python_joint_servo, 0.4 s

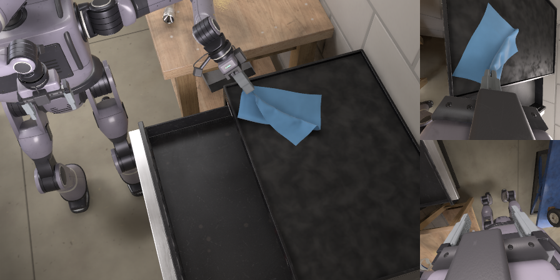R joints 125 -2 -88 80 -56 97 -95, 336 63 1140, 0 0 -100, 0 -100 0, 94. L joints 107 109 -91 120 61 -79 94, 355 594 1030, 50 42 -76, 87 -20 46, 2. Torso joints 354. Camera 1153 313 2187, -50 10 -86, 27 96 -5
right.servo_j([2.180, -0.041, -1.528, 1.388, -0.972, 1.686, -1.663])
right.gripper.move(0.094)
left.servo_j([1.865, 1.908, -1.595, 2.086, 1.072, -1.371, 1.641])
left.gripper.move(0.002)
torso.move(0.354)

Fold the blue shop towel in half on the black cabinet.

left.servo_j([1.878, 2.083, -1.649, 2.083, 1.208, -1.092, 1.358])
left.gripper.move(0.000)
